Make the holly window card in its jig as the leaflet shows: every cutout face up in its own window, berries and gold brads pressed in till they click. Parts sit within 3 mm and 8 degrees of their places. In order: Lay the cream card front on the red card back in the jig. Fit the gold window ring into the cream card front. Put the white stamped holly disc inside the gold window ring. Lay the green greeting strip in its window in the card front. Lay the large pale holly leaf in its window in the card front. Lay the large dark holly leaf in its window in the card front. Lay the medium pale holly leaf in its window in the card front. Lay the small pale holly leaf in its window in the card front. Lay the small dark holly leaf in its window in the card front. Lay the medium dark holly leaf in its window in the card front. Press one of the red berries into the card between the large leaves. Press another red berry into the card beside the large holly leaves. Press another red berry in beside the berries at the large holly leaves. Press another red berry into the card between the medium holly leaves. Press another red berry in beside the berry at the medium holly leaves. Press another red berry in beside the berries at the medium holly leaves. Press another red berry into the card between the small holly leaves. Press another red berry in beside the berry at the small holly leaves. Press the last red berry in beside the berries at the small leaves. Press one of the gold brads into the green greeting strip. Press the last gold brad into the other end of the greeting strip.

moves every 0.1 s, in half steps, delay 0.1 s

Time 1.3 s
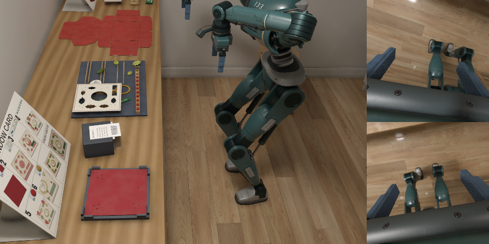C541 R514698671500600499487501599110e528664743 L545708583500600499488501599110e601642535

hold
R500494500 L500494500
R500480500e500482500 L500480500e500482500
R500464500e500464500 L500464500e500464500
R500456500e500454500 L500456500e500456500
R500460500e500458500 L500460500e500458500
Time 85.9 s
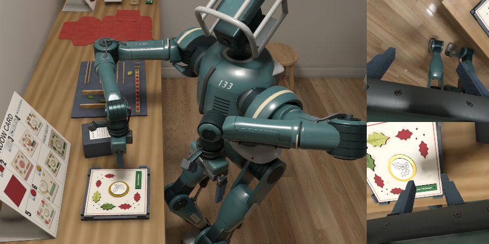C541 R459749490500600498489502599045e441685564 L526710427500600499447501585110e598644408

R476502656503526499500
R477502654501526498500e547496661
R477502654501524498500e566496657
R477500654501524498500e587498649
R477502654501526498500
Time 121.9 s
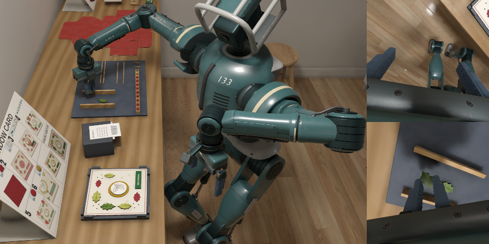C541 R412757597500600501577499563019e474686637 L526710432500600499447501585110e598644413

R527464380499524497500e456492465 Le500500500
R531484363499528497500
R530494361500530500500
R534500358500530500500
R534500356500530500500
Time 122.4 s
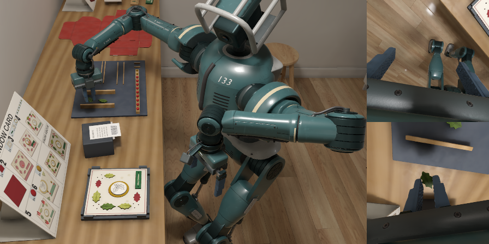C541 R419748565500600501590499544019e462684626 L526710432500600499447501585110e598643413

R532500355500530500500e435492400
R532500355497530501500e441492389
R532498355497530501500e450496383
R533500357499530502500e460500378
R532500355499530502500e471500373
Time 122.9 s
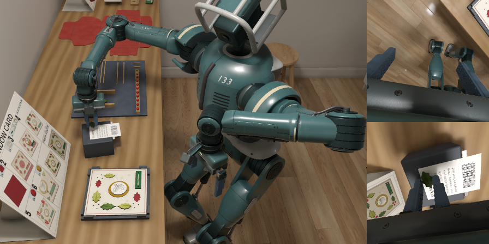C541 R428748526501600501598499518019e445683599 L526709432500600499447501585110e598643413

R533500357497530501500e483502369
R531506359497530501500e495504363
R530518365499528502500
R524532383499524502500
R518544413499518502500
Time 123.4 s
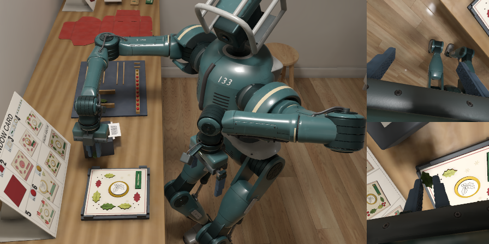C541 R438750488501600500600499491019e442684563 L526710432500600499447501585110e598644413

R511552445497512501500
R503552471
R497544491500502500500
R498534499
R499522502
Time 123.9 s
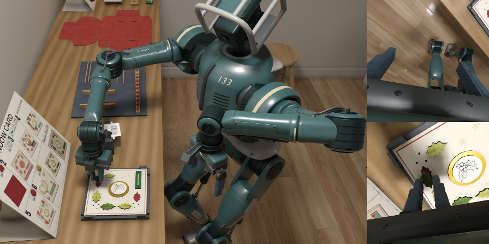C541 R441762474501600500598499482019e446691548 L526710432500600499447501585110e598644413

R500512500
hold
hold
hold
R499502502500502500500
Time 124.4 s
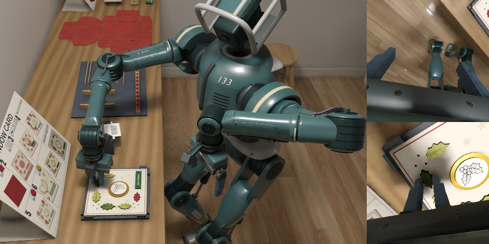C541 R441765474501600500598499481019e446693548 L526710432500600499447501585110e598644413

R499504502
R499508502
R499508502
R500506500
R500504500
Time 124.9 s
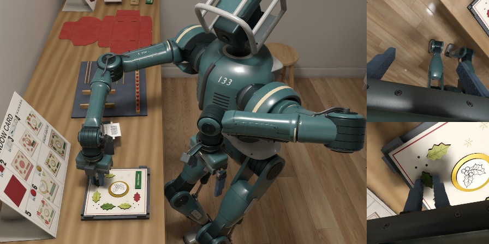C541 R441767475501600500598499481019e446693548 L526710432500600499447501585110e598644413

hold
R500504500
hold
hold
R501504498
hold
R501504496
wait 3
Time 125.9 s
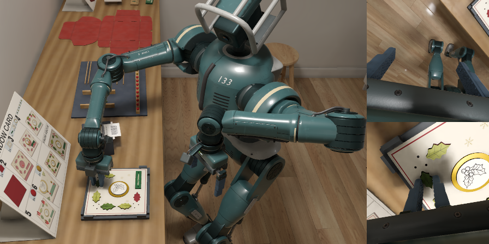C541 R441767474501600500598499481019e446694547 L526710432500600499447501585110e598644413

R501500498499500502519
hold
hold
hold
R500498500
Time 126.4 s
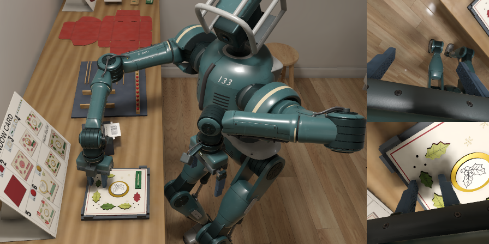C541 R441767474500600500598499481038e446694547 L526710432500600499447501585110e598644413

R500490500
R499478504
R498452518501494498500
R497428537501488498500
R491422569498480499500
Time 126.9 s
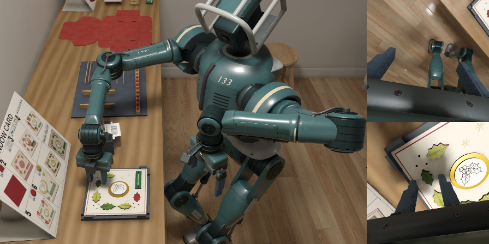C541 R441762476501600500598499482038e445691549 L526710432500600499447501585110e598644413

R489434601500470500500
R485462628501462498500
R483484644501456498500
R482498653501454498500
R482502653501454498500e527496645
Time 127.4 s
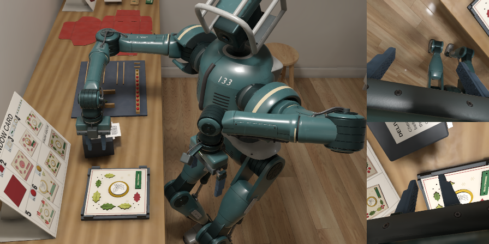C541 R436748507500600499599500515038e442683586 L526710432500600499447501585110e598644413

R482502653501454498500e542494640
R482502653501454498500
R482504653501454498500
R482504653500454500500
R483504656502452501500
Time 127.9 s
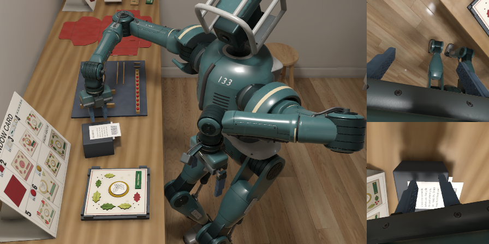C541 R432748544500600499586500551038e454683615 L526710432500600499447501585110e598644413

R482508653502454501500
R482522646501456498500
R482538636501458498500
R485546614502464501500
R490546585502474501500
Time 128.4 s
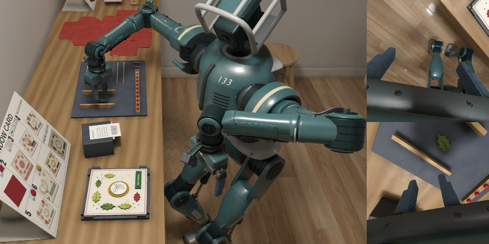C541 R427752583500600500558500581038e477686638 L526710432500600499447501585110e598644413

R494540552502484501500
R496530524
R497518508500498500500
R499508502
R500504500
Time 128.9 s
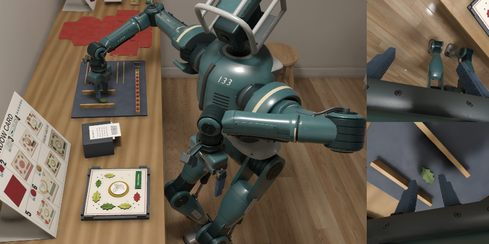C541 R425761596500600500547500588038e481686641 L526710432500600499447501585110e598644413

hold
hold
hold
R500504500
R498512499
R500520500
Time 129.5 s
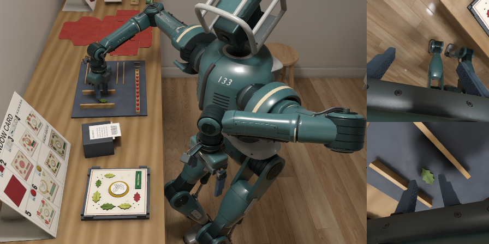C541 R425762596500600500547500588038e481686641 L526710432500600499447501585110e598644413

R500522500
R500522500
R500520500
R500514500
R500508500
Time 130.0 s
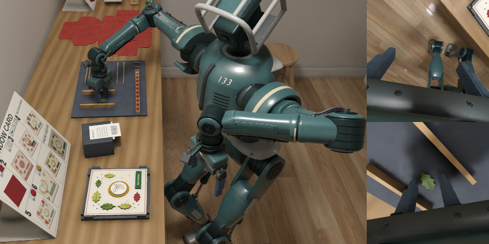C541 R425768596500600500547500588038e480686640 L526710432500600499447501585110e598644413

hold
hold
hold
R500500500500500500462
hold
hold
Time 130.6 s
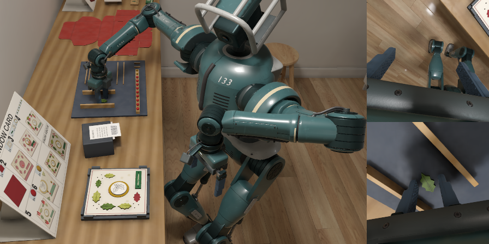C541 R425769596500600500547500588032e479686640 L526710432500600499447501585110e598644413

hold
hold
hold
R500496500
R500488500
R502468494
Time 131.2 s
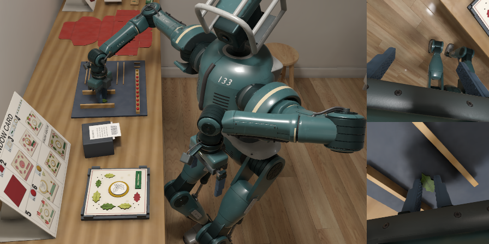C541 R425769596500600501547500588022e479686640 L526710432500600499447501585110e598644413

R505442486500502500500
R511424466500508500500
R524420441501516498500
R534436412501524498500
R543464389501532498500
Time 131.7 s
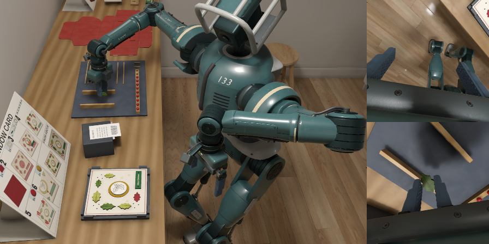C541 R427753589500600501552500585022e480685641 L526710432500600499447501585110e598644413

R547484372500536500500
R551494363500538500500e421492436 Le500498500
R552500364498538499500e416486421
R550498364498538499500
R551502365498538499500
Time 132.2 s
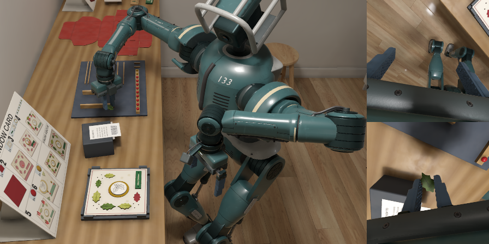C541 R440748555500600501577500564022e462684626 L526710432500600499447501585110e598643413

R551500363500540500500
R551500363500540500500
R549500361497538501500e451494359
R549500361497538501500e466494355
R550500360497540501500e481498351
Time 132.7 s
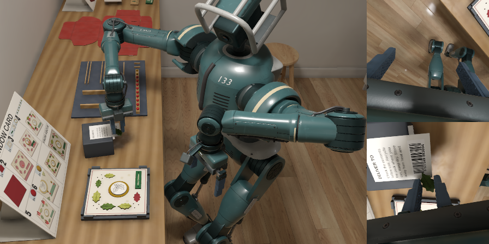C541 R454748519501600500594499534022e444683593 L526710432500600499447501585110e598643413

R551500363500538500500
R549500361500538500500
R550508364497538501500
R545520371497536501500
R538534392497530501500
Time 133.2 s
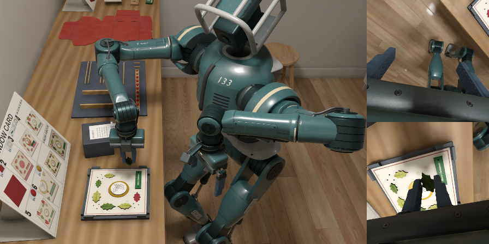C541 R469749482501600500600499499022e444684553 L526710432500600499447501585110e598644413

R529546416497524501500
R516552448497516501500
R505550475
R500544490
R498534496
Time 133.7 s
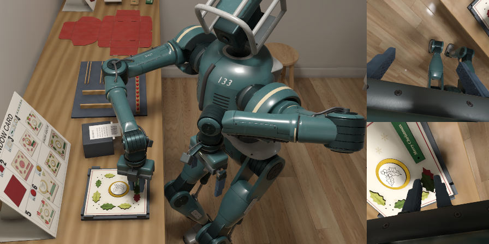C541 R476761462501600499598498481022e453693533 L526710432500600499447501585110e598644413

R498522499
R497512501500502500500
hold
hold
R500500500
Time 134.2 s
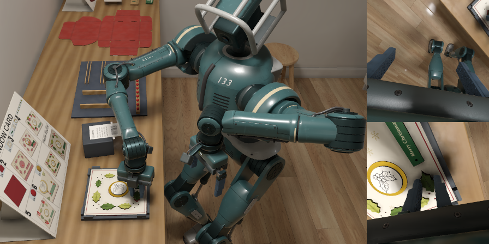C541 R476765462501600499598499480022e453694533 L526710432500600499447501585110e598644413

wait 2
R500502500
R500504500
R500506500
R500508500
R500508500
hold
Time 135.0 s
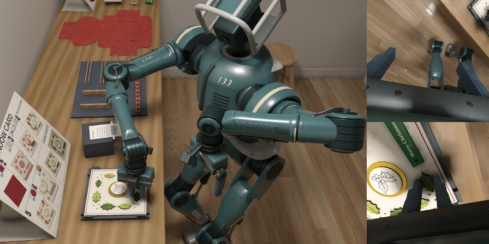C541 R476766462501600499598499480022e453695533 L526710432500600499447501585110e598644413

R500502500
hold
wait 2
R500500500500500500515
R500500500500500500505
hold
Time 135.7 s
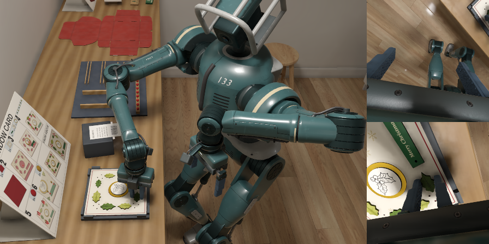C541 R476767462501600499598499480027e453695533 L526710432500600499447501585110e598644413

hold
R500498500
R500492500
R495484494
R486478485
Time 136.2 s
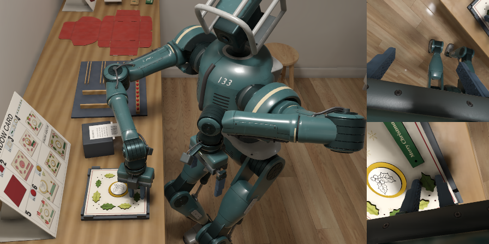C541 R476766462501600499598499480027e453695533 L526710432500600499447501585110e598644413

R473480469
R461488454
R460496456
R473500469
R485500483
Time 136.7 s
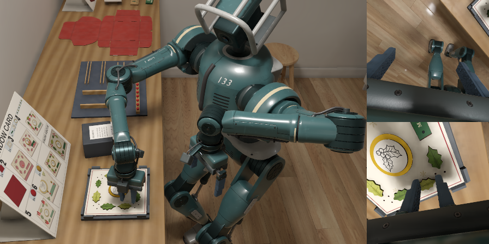C541 R468763454501600499598499480027e457694528 L526710432500600499447501585110e598644413

hold
hold
hold
R500500500499500502473
hold
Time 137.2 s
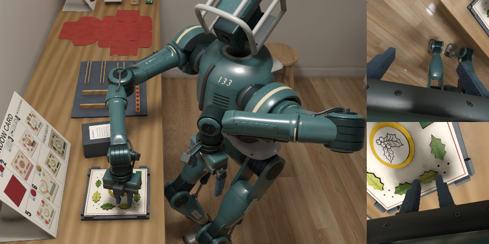C541 R466763452501600499598499480027e458694526 L526710432500600499447501585110e598644413

hold
hold
hold
hold
R500504500
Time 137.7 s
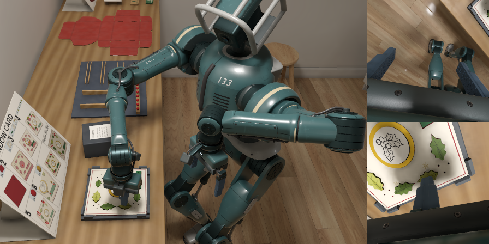C541 R466763451501600499598499480000e458694526 L526710432500600499447501585110e598644413

R497510501500502500500
R499516502
R500516500
R500512500
R500508500
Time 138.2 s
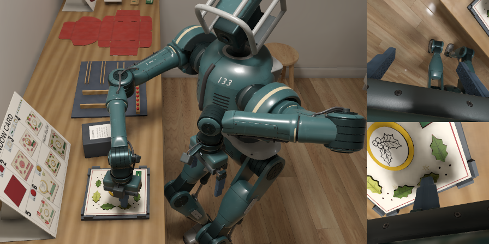C541 R466766452501600499598499480000e458696526 L526710432500600499447501585110e598644413

R498504499
R497502501
R498502499
R502502497
R506500499
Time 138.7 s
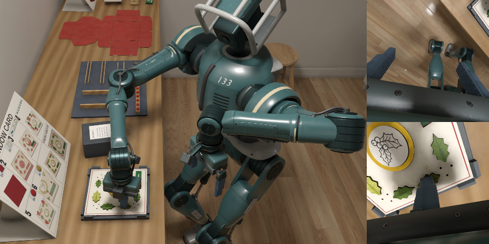C541 R466767451501600499598499480000e458696526 L526710432500600499447501585110e598644413

R502500504
R497500505
R494500501
R497500498
R501500498
